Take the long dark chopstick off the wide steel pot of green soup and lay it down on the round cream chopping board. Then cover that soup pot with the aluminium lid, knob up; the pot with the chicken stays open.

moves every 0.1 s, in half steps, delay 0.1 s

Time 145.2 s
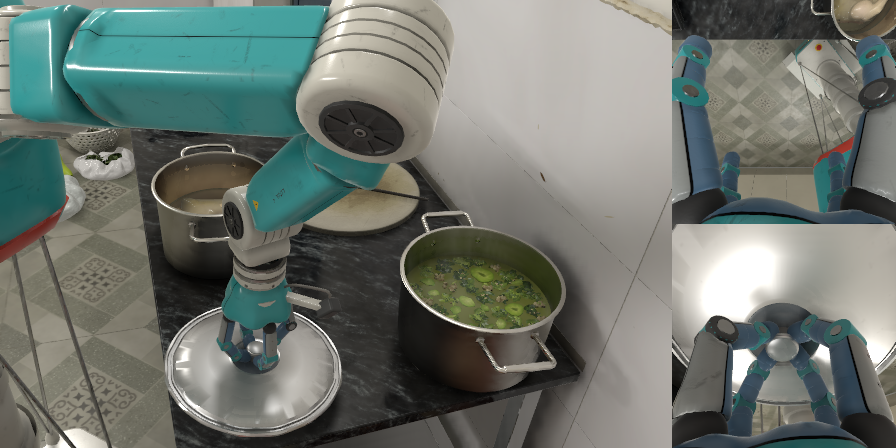C536 R484649394489599497413489453013t500485620i513500620m500512619r487500620e508540352 L424553507500600500589500455126t500573623i573500623m500427623r427500623e355519506

R539406511499500512500
R549412514500500502500
R560418517501500492500
R570430521503500486500
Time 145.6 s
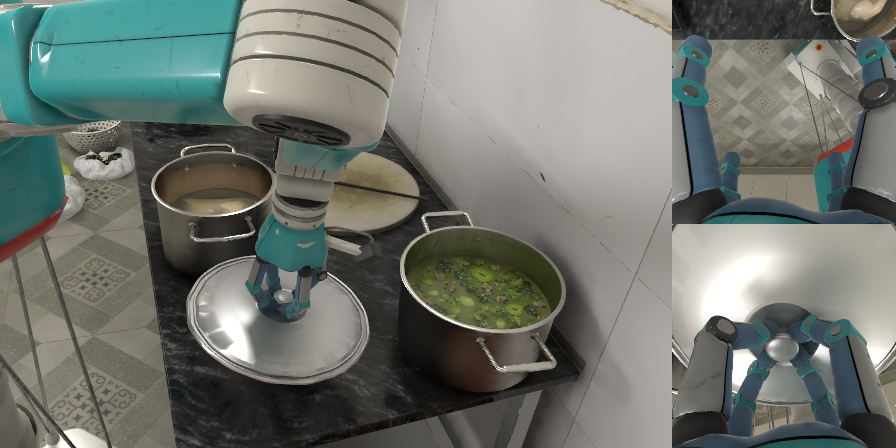C536 R495630398487599498413488453013t500485620i513500620m500512619r487500620e499534340 L424553507500600500589500455126t500573623i573500623m500427623r427500623e355519506

R580442522503500482500
R588458525503500484500
R591470529503500490500
R595482531502500494500
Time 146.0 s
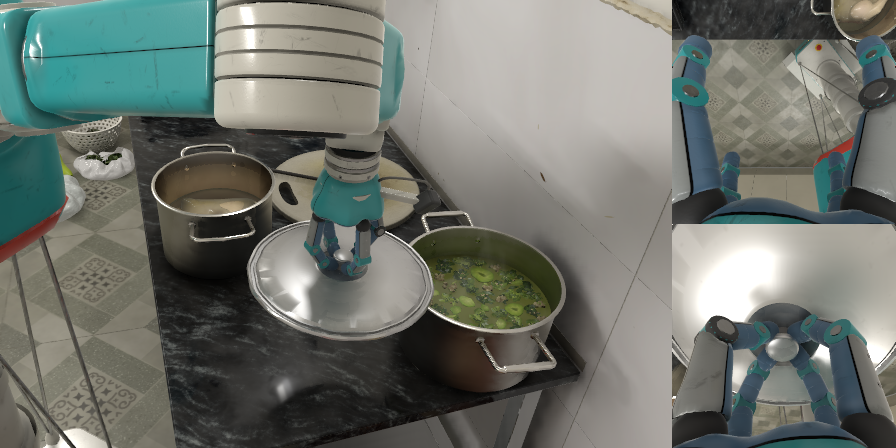C536 R514621404498600500412498453013t500485620i513500620m500512619r487500620e499533341 L424553507500600500589500455126t500573623i573500623m500427623r427500623e355519506

R597492529
R597498529
R597502531
R595506529
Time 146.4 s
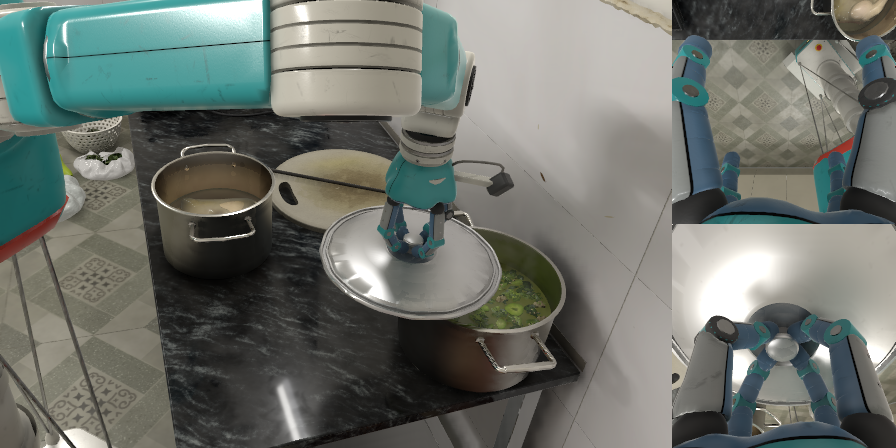C536 R533620410499600500412499452013t500485620i513500620m500512619r487500620e505535349 L424553507500600500589500455126t500573623i573500623m500427623r427500623e355519506

R595508529
R584512525
R570514521
R547516512e515514543
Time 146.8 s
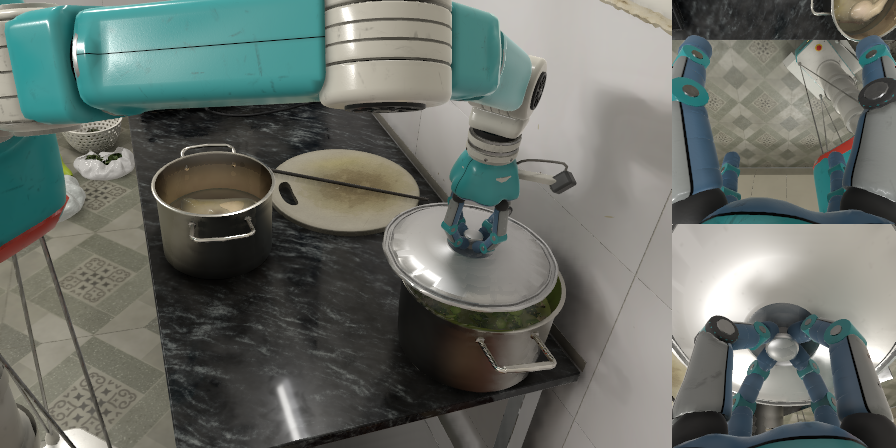C536 R553623417499600500412499452013t500485620i513500620m500512619r487500620e512539362 L425553507500600500589500455126t500573623i573500623m500427623r427500623e355519506

R527518506e508506529
R512510503
R502502500502500500500
hold
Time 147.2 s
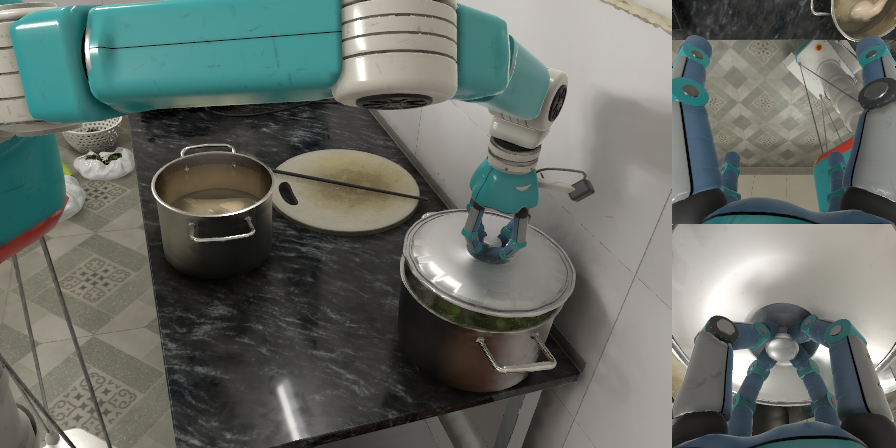C536 R558627418500600500412500452013t500485620i513500620m500512619r487500620e514542369 L424553507500600500589500455126t500573623i573500623m500427623r427500623e355519506

hold
R500496498
R500500496
R498504494
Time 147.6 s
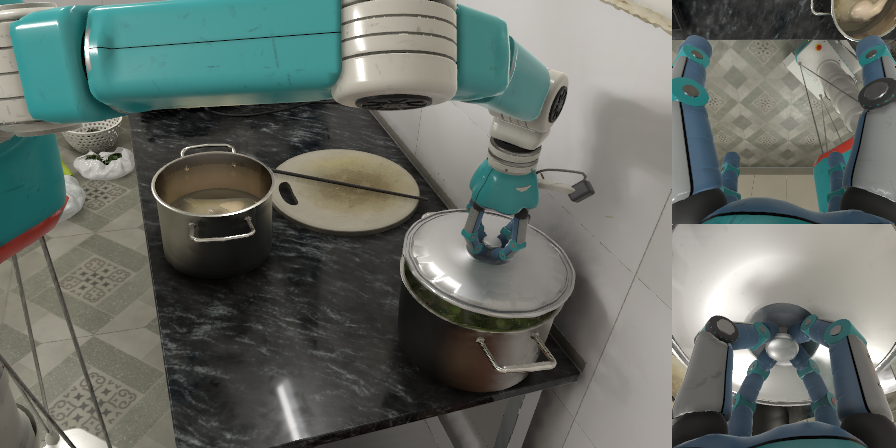C536 R558627418500600501412500452013t500485620i513500620m500512619r487500620e514542369 L424553507500600500589500455126t500573623i573500623m500427623r427500623e355519506

R498506494
R498506494
R498508496
R498508496
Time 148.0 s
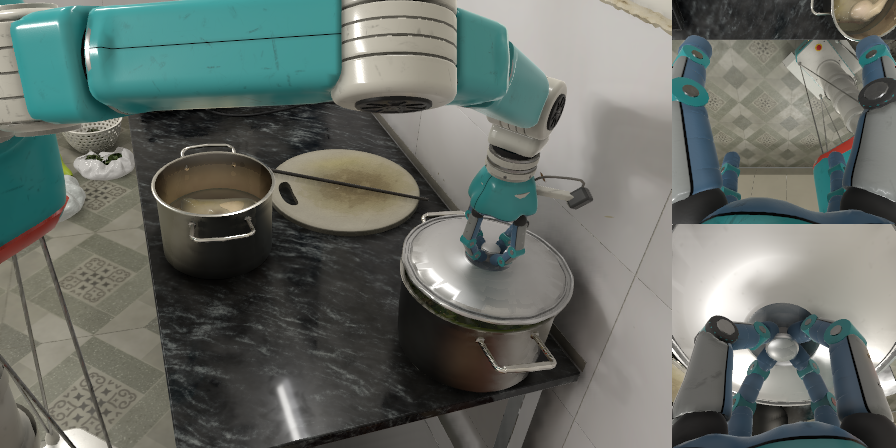C536 R558629417500600501412500452013t500485620i513500620m500512619r487500620e514542369 L424553507500600500589500455126t500573623i573500623m500427623r427500623e355519506

R500508498
R500508500
R498508500
R498508498
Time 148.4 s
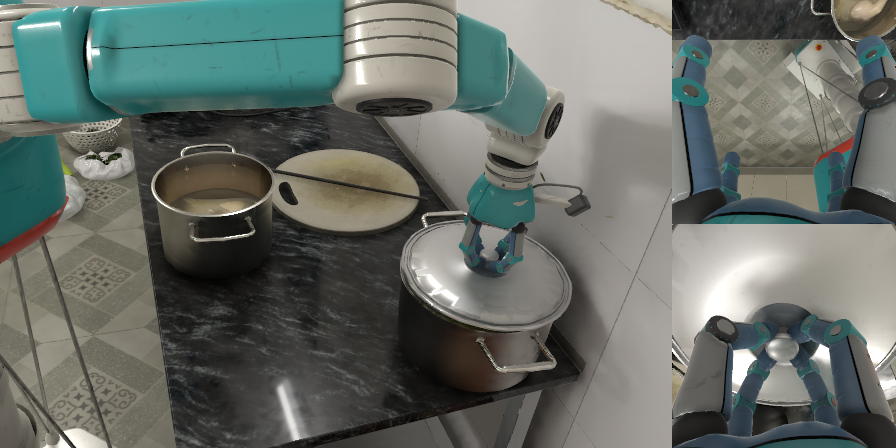C536 R558632417500600501412500452013t500485620i513500620m500512619r487500620e515543370 L424553507500600500589500455126t500573623i573500623m500427623r427500623e355519506

R498508498
R500510498i470499476r530499475
R500496498500500500500
hold
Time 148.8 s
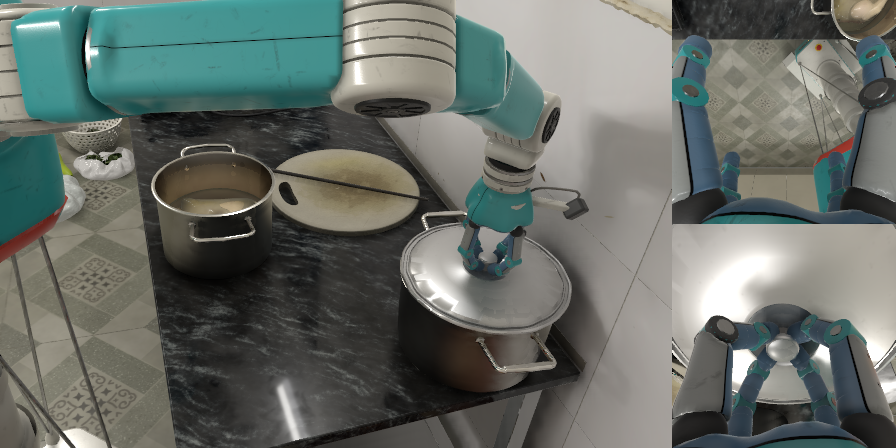C536 R558633417501600501412501452013t500485620i513500620m500512619r487500620e515543370 L424553507500600500589500455126t500573623i573500623m500427623r427500623e355519506

hold
hold
hold
hold
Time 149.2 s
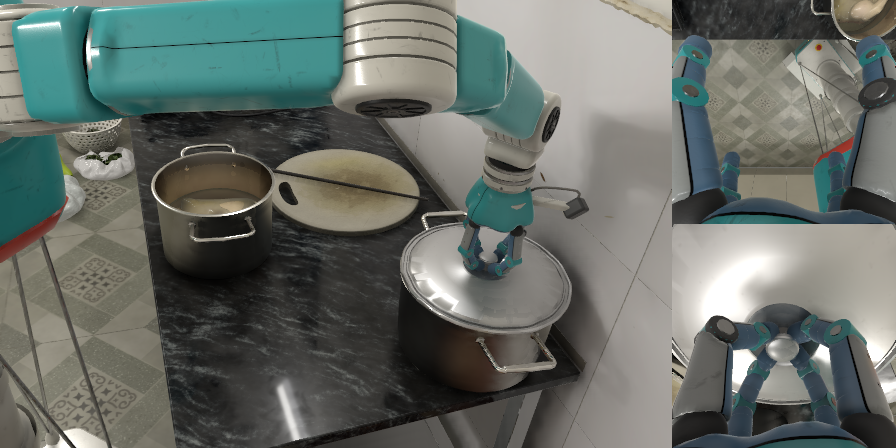C536 R558632417501600501412501452013t500485620i513500620m500512619r487500620e515543370 L424553507500600500589500455126t500573623i573500623m500427623r427500623e355519506

Rt500516491i476499484m500477483r525499483
R498498498500500502500t500506497i491500495m500491495r509500495
Rt500499500i501500500m500501500r499500500
Rt500498500i502500500m500502500r498500500
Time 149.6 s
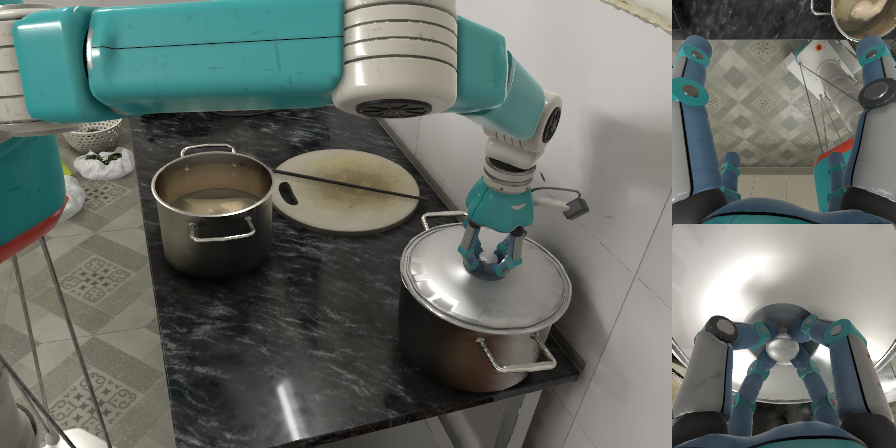C536 R558632417500600501412501452015t500484620i514500620m500513620r485500620e515543370 L424553507500600500589500455126t500573623i573500623m500427623r427500623e355519506

Rt500498500
hold
R500496500t500497500i503500500m500503500r497500500
R500482500t500483502i518500502m500519502r483500502
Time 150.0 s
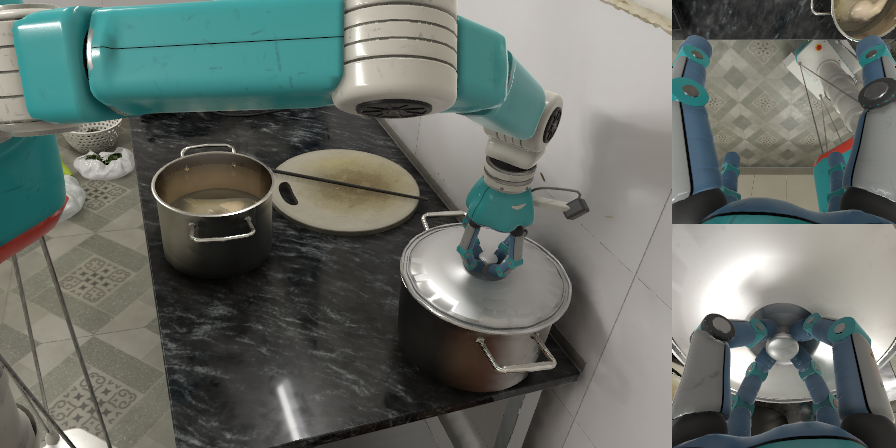C536 R558632417500600501412500452019t500482620i516500620m500515620r483500620e515543370 L424553507500600500589500455126t500573623i573500623m500427623r427500623e355519506

R498462498498500500500t500471502i530500502m500531502r471500502
R488436495t500478502i526500502m500524502r477500502
R475420492t500489501i514500501m500514501r486500501
R465414489t500499501
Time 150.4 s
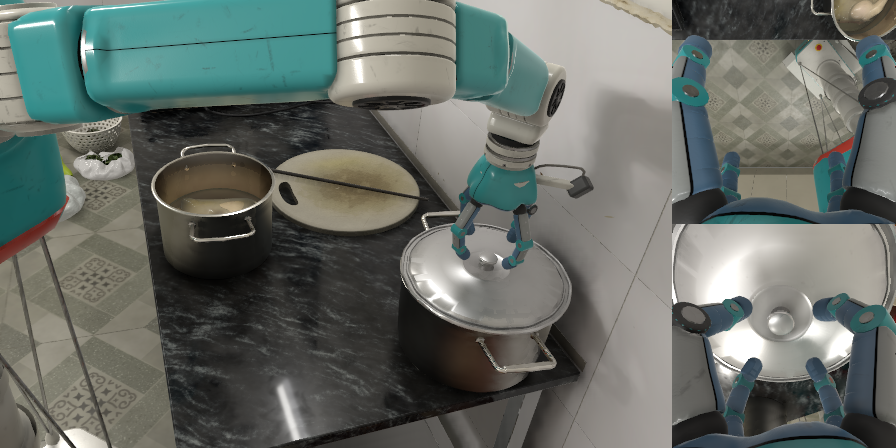C536 R556623417500600500412500452068t500458622i541500622m500540622r460500623e513541367 L424553507500600500589500455126t500573623i573500623m500427623r427500623e355519506

R461414487500500502500
R465424489
R469436490
R477454492
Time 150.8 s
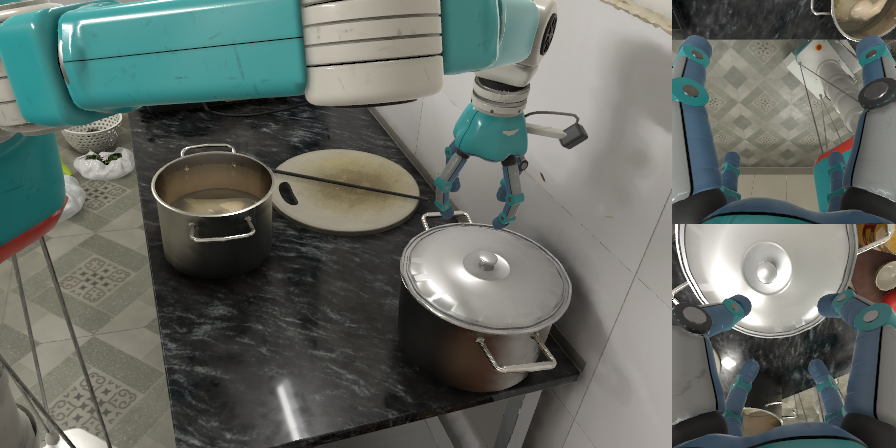C536 R548606415499600500412499452070t500458623i542500623m500541623r458500623e509536357 L424553507500600500589500455126t500573623i573500623m500427623r427500623e355519506

R485470493
R492484497
hold
hold
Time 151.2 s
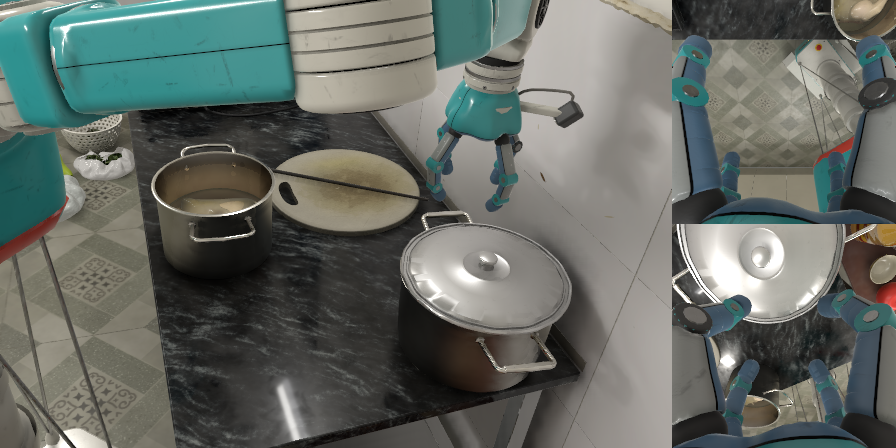C536 R546600414499600500412499452070t500458623i542500623m500541623r458500623e507535353 L424553507500600500589500455126t500573623i573500623m500427623r427500623e355519506

R500498500
hold
hold
hold
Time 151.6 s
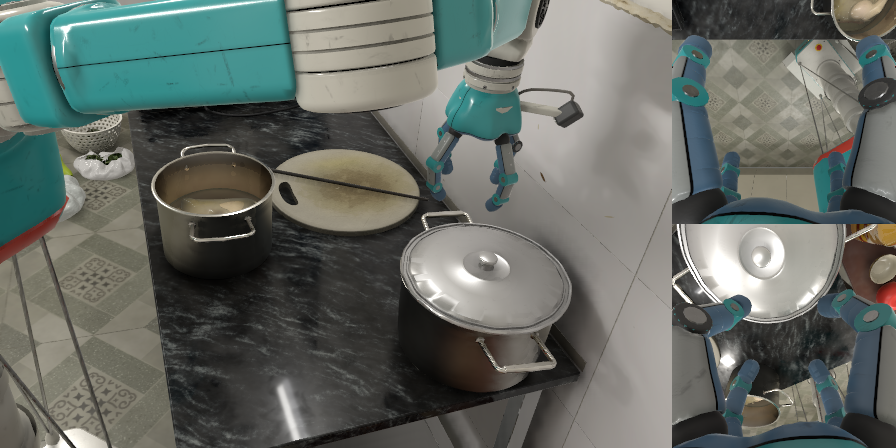C536 R546600414499600500412499452070t500458623i542500623m500541623r458500623e507535354 L424553507500600500589500455126t500573623i573500623m500427623r427500623e355519506

hold
hold
hold
hold
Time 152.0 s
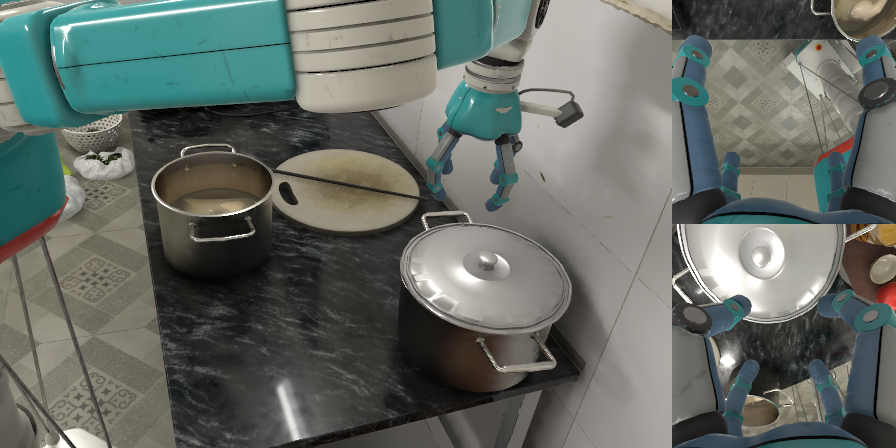C536 R546600414499600500412499452070t500458623i542500623m500541623r458500623e507535354 L424553507500600500589500455126t500573623i573500623m500427623r427500623e355519506

hold
hold
hold
hold
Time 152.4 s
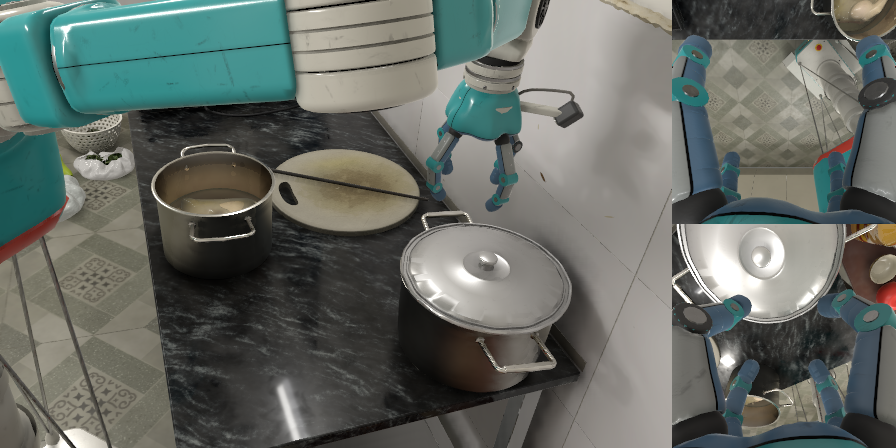C536 R546600414499600500412499452070t500458623i542500623m500541623r458500623e507535354 L424553507500600500589500455126t500573623i573500623m500427623r427500623e355519506

done
